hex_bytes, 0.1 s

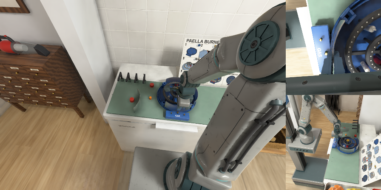R 200 588 376, 0 100 1, 13 -1 99, 3. Base. Camera 661, 0 78 62, 100 0 0

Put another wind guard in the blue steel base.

800800800800800800D8C800800800
